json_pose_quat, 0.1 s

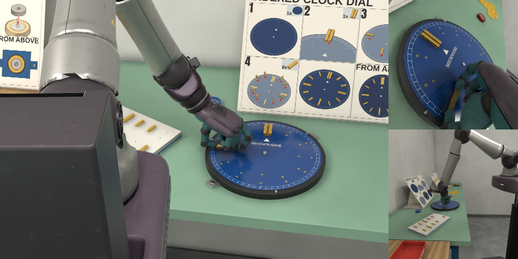R 500 -200 17, 0 0 -100, -17 -99 0, 23, tips 16 21 107, 17 73 108, 6 45 63, -10 43 56, -22 42 51. Base. Camera -539 -171 812, 82 3 -58, 2 -100 -2
{"arm": {"position": [0.500, -0.200, 0.017], "rotation": [0.000, -0.996, 0.086, 0.001], "gripper": 0.023, "thumb": [0.016, 0.021, 0.107], "index": [0.017, 0.073, 0.108], "middle": [0.006, 0.045, 0.063], "ring": [-0.010, 0.043, 0.056], "little": [-0.022, 0.042, 0.051]}, "base": [0.000, 0.000, 0.000]}

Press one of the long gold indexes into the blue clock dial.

{"arm": {"position": [0.500, -0.200, 0.014], "rotation": [0.000, -0.996, 0.085, 0.000], "gripper": 0.007, "thumb": [0.017, 0.036, 0.102], "index": [0.019, 0.059, 0.102], "little": [-0.021, 0.042, 0.051]}}
